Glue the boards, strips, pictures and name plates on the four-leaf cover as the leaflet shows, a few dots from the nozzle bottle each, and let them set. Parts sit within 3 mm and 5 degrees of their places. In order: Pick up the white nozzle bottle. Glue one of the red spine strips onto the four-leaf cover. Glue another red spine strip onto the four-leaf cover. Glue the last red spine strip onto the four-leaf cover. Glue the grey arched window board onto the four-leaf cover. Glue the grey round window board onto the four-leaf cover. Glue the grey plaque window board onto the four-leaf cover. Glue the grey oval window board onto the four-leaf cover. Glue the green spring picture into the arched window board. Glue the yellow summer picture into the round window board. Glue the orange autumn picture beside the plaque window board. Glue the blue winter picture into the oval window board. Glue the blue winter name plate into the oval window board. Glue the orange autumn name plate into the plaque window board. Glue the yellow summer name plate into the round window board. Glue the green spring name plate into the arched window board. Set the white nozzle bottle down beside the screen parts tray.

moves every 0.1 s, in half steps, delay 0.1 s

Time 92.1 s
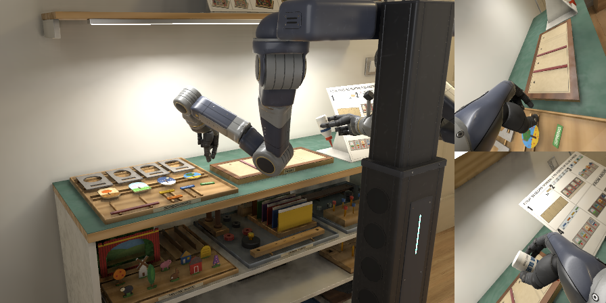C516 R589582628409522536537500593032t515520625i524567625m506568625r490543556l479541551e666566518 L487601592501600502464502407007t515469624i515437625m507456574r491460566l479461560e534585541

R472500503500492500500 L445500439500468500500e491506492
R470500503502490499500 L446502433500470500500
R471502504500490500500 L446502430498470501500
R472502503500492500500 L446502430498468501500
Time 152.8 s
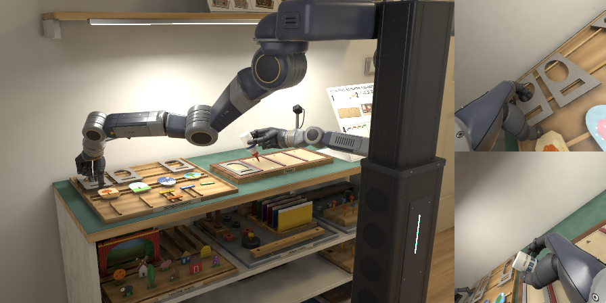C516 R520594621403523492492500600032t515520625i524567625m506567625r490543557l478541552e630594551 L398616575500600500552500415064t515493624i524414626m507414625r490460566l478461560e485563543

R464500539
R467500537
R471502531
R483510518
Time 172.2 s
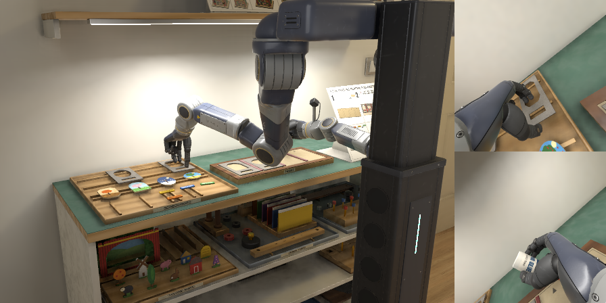C516 R545593652403522511511500599032t515520625i524567625m506568625r490542558l479541553e626595551 L462612614500600499552500415055t515489624i523418625m506418626r490460566l478461559e534580548

L500514500
L500514500
L500514497
L500512497
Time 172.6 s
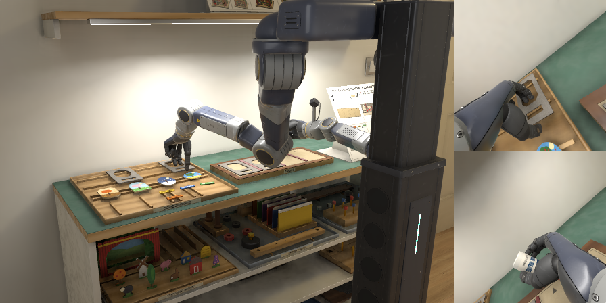C516 R545593652403522511511500599032t515520625i524567625m506568625r490542558l479541553e626595551 L462615614500600499552500415055t515489624i523418625m506418626r490460566l478461559e534581547

L500508497
L500504497
hold
hold
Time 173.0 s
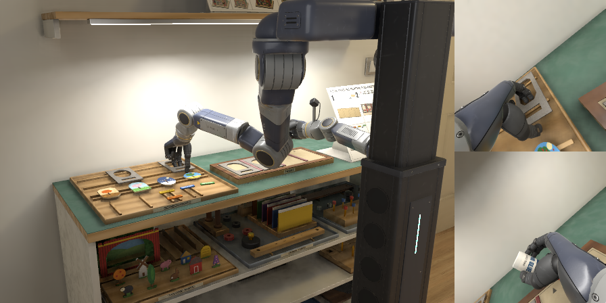C516 R545593652403522511511500599032t515520625i524567625m506568625r490542558l479541553e626595551 L462616614500600499552500415055t515489624i523418625m506418626r490460566l478461559e534581547

R498502501
R496506505
R495510506
R496514505
R500514503
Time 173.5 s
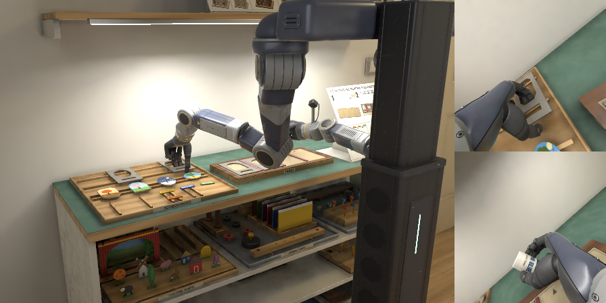C516 R544595654403522510511500599032t515520625i524567625m506568625r490542558l479541553e625595553 L462616614500600499552500415055t515489624i523418625m506418626r490460566l478461559e534581547

R501510502
hold
R500500497
Rt500508499
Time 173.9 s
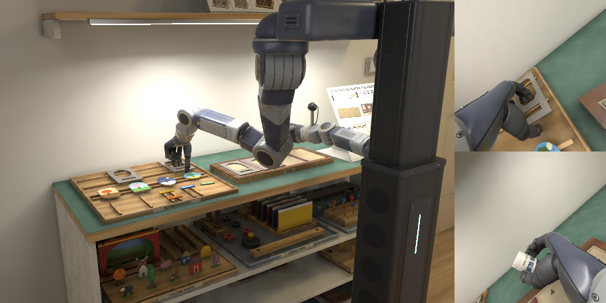C516 R544597654403522511511500599032t515520625i524567625m506568625r490542558l479541553e625595553 L462616614500600499552500415055t515489624i523418625m506418626r490460566l478461559e534581547

hold
hold
hold
R500488497
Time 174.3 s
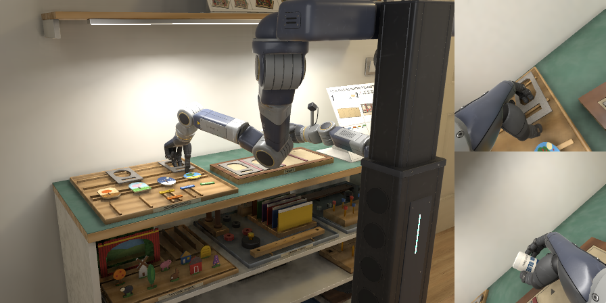C516 R544597654403522511511500599032t515520625i524567625m506568625r490542558l479541553e625595553 L462616614500600499552500415055t515489624i523418625m506418626r490460566l478461559e534581547

R496480495
R482484486
R466494478
R460498473
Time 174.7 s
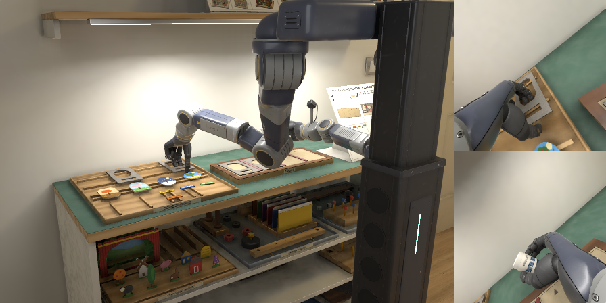C516 R542595653403522511511500599032t515520625i524567625m506568625r490542558l479541553e625595553 L462616614500600499552500415055t515489624i523418625m506418626r490460566l478461559e534581547

R459498471
R464500475
R469502478
R480508487
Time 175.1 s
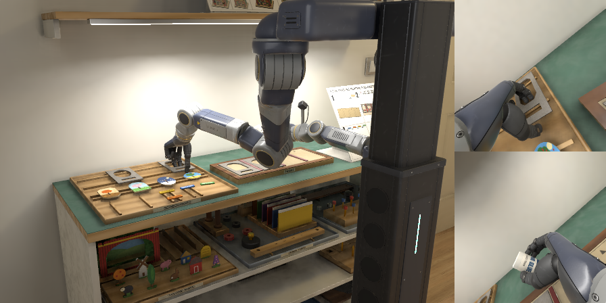C516 R532595647403522511511500599032t515520625i524567625m506568625r490542558l479541553e626595554 L462616614500600499552500415055t515489624i523418625m506418626r490460566l478461559e534581547

R494514495
R500510497
hold
hold
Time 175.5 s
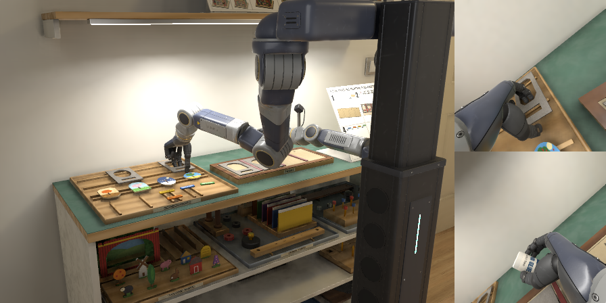C516 R531597646403522511511500599032t515520625i524567625m506568625r490542558l479541553e626595554 L462616614500600499552500415055t515489624i523418625m506418626r490460566l478461559e534581547

hold
hold
R500496497
R502488496
R507480492
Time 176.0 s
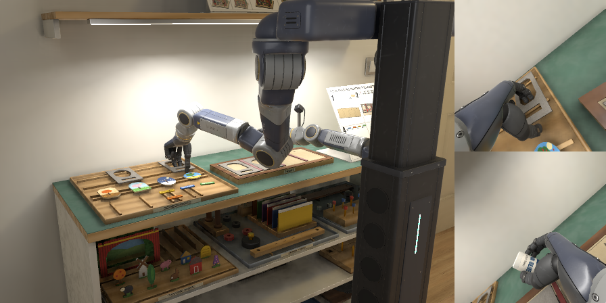C516 R531597646403522511511500599032t515520625i524567625m506568625r490542558l479541553e626595554 L462616614500600499552500415055t515489624i523418625m506418626r490460566l478461559e534581547

R520484480
R532492466
R539498459
R543498458
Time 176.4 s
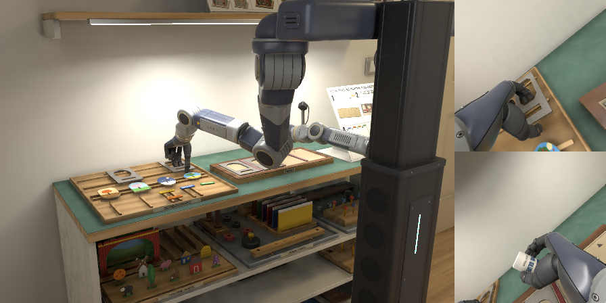C516 R536594641403523511511500599032t515520625i524567625m506568625r490542558l479541553e633594548 L462616614500600499552500415055t515489624i523418625m506418626r490460566l478461559e534581547

R543498458
R541498457
R541498457
R542500459
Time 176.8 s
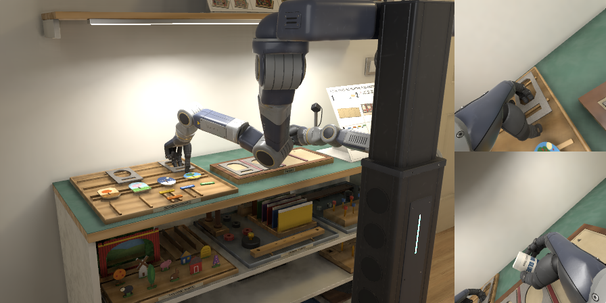C516 R545594632403523511511500599032t515520625i524567625m506568625r490542558l479541553e644590540 L462616614500600499552500415055t515489624i523418625m506418626r490460566l478461559e534581547

R537500463
R531502467
R519510479
R508516491
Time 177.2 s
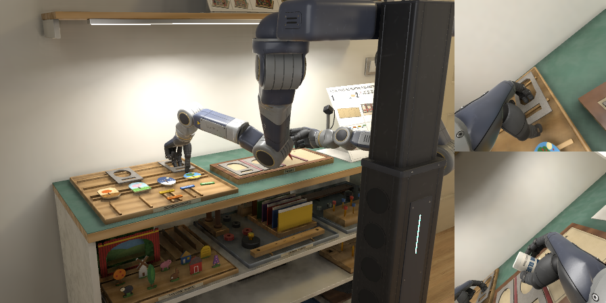C516 R552595625403523511511500599032t515520625i524567625m506568625r490542558l479541553e651586536 L462616614500600499552500415055t515489624i523418625m506418626r490460566l478461559e534581547

Rt502508499m500497500
hold
R500500497
hold
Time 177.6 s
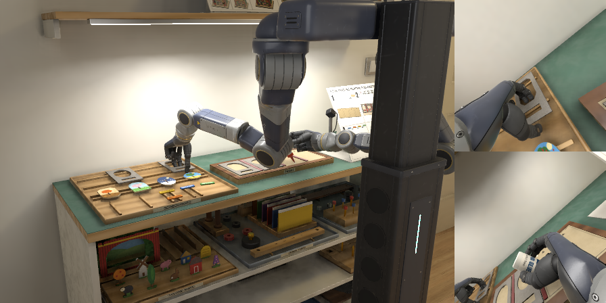C516 R553597624403522511511500599032t515520625i524567625m506568626r490542558l479541553e654585536 L462616614500600499552500415055t515489624i523418625m506418626r490460566l478461559e534581547

hold
R502498499
R500492500
R499486498
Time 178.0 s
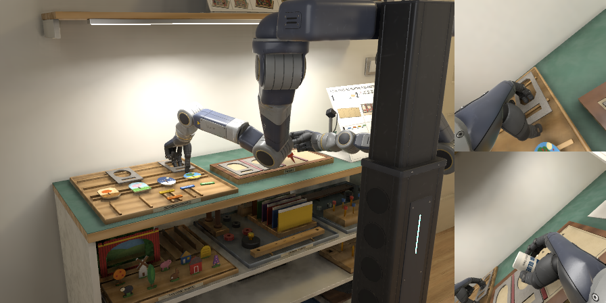C516 R553597624403523510511500599032t515521625i524567625m506568626r490542558l479541553e654585537 L462616614500600499552500415055t515489624i523418625m506418626r490460566l478461559e534581547

R500484497
R500486497
hold
hold
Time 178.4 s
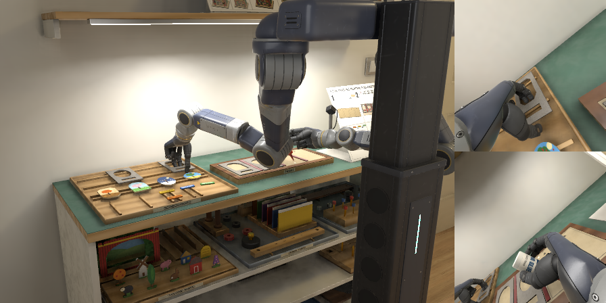C516 R553594624403522511511500599032t515521625i524567625m506568626r490542558l479541553e652585535 L462616614500600499552500415055t515489624i523418625m506418626r490460566l478461559e534581547

hold
R509486498500498500500 Lt500495500i500505500m500505500
R522476499
R540470500 Lt500495500i500505500m500505500
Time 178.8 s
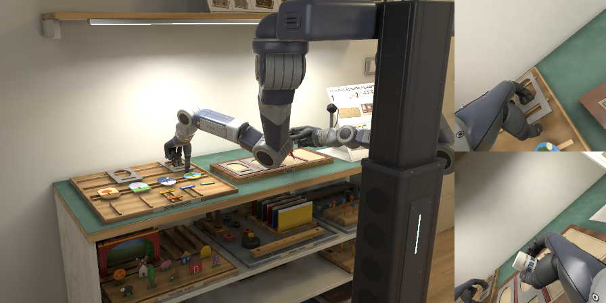C516 R555592624403523510510500599032t515521625i524567625m506568626r490542558l479541553e655584536 L462616614500600499552500415049t515485624i523422626m506422626r490460566l478461559e534581547

R554468502501502502500 Lt500496500i500505500m500505500
R565474504503506500500 Lt500496500i500505500m500505500
R571484505502512499500 Lt500501500i500505500m500506500
R571488505500514500500 Lt500497500i500501500m500501500
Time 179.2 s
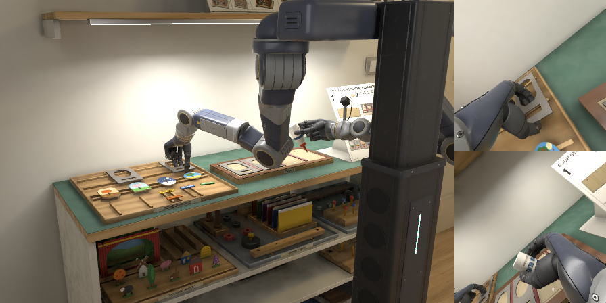C516 R567587625404523513513499599032t516521625i524567625m506568626r490542558l479541553e664578535 L462616614500600499552500415043t515484624i524425626m506425626r490460566l478461559e534581547

R572488504501514502500 Lt500492499i500502499m500502499r500500498l501500498
R572488504501512502500 Lt500490499r500500497
R571490505500514500500 Lt500490499i500504500m500504499l501500497
R571490505500514500500 Lt501492499i500504500r500500497
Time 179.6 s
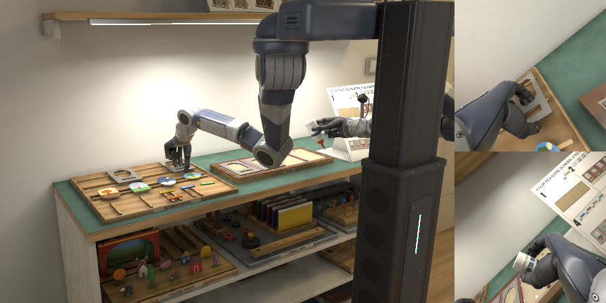C516 R585584627406523524525500597032t516521625i524567625m506568626r490542558l479541553e676564530 L462616614500600499552500415042t515483624i524425625m506425626r490460563l479461557e534581547

R571490505500514500500 Lm500505499r500500497l500500498
R571490505500514500500 Li499505499l500500498
R571490505500514500500 Lr500500497l500500498
R570492508501514502500 L500496497
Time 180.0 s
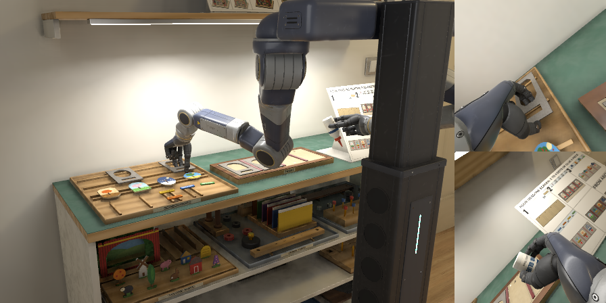C516 R601582629409523534535500594032t516521625i524567625m506568626r490542558l479541553e683551528 L462616614500600499552500415042t515483624i524426626m506426626r490460560l479461555e534581547

R570494510501514502500e508464484 L500490497i500504499r500499498l500499498
R568496514500514500500t500508498i500497499m500496498e490486470 L499484498
R568496517500516500500e482500466 L499480498
R570496518500516500500e481504471 L500478497t500492499r500499499l500499499
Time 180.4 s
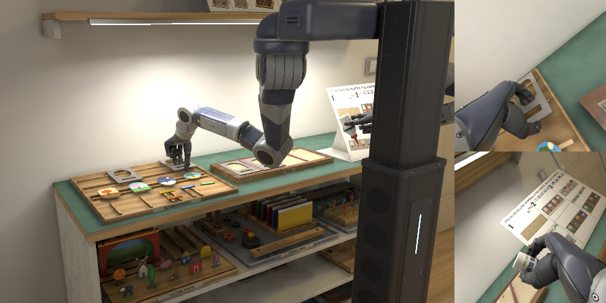C516 R616582633413522544545500589031t515521624i524567625m506568626r490542558l479541553e682546523 L462613614500600499552500415042t516483624i524426625m506426626r490459558l479460553e534581548

R568496517500514500500e483504478 L500476497
R562498516500514500500e487504482 L500476500
R554498515500512500500e490506490 L499480498
R543498511500510500500 L500488497
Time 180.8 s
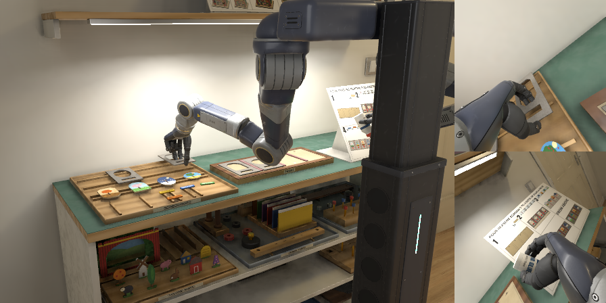C516 R630581638418523552554500584031t515521624i524567625m506568626r490542558l479541553e680547519 L462609614500600499552500415042t515483624i524426625m506426626r490458558l478459552e534580549

R529498506 L500490497
R514498502500504500500
hold
hold
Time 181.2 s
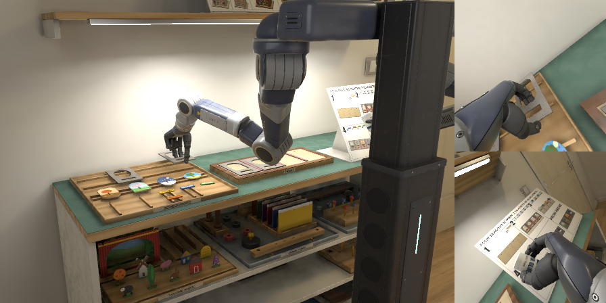C516 R635581639420523555556500583031t515521624i524567625m506568626r490542558l479541553e680547518 L462608614500600499552500415042t515483624i524426625m506426626r490458558l478459552e534579549

R499498496
hold
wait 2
R498498497
hold
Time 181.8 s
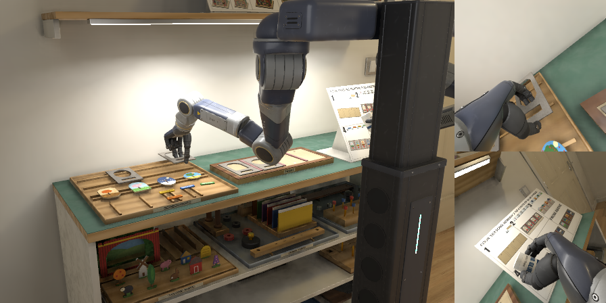C516 R634581639420523555556500583031t515521624i524567625m506568626r490542558l479541553e680547518 L462608614500600499552500415042t515483624i524426625m506426626r490458558l478459552e534579549

hold
hold
L513494498
L532490499e522502493
L552486499
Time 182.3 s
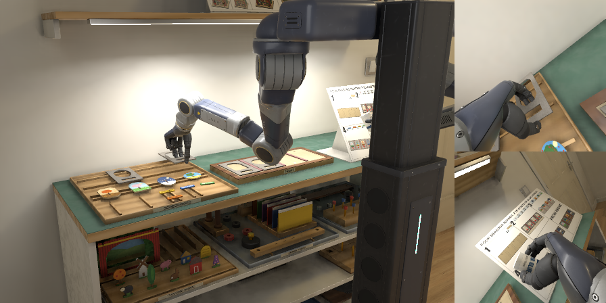C516 R634581639420523555556500583031t515521624i524567625m506568626r490542558l479541553e679547518 L464607614500600499552500415042t515483624i524426625m506426626r490458558l478459552e536580549

L564484500
L573484501
L577486503502500499500
L576492506
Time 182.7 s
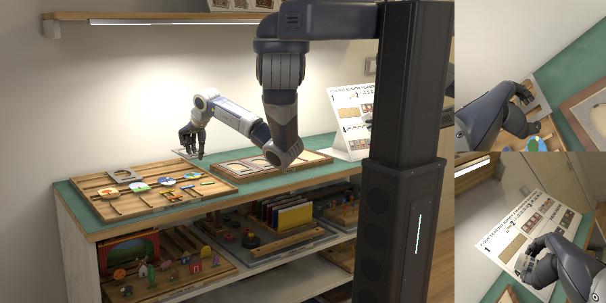C516 R634581639420523555556500583031t515521624i524567625m506568626r490542558l479541553e679547518 L479604615499600500552500415042t515483624i524426625m506426626r490458558l478459552e544583543

L576498508
L577500510e533508478
L577500510
L577500510
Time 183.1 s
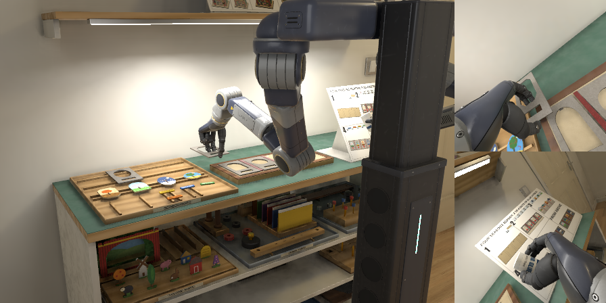C516 R634581639420523555556500583031t515521624i524567625m506568626r490542558l479541553e679547518 L496604617500600500552500415042t515483624i524426625m506426626r490458558l478459552e551585537

L577500510
L576500508t501492499r500499499
L577500510
L577500510
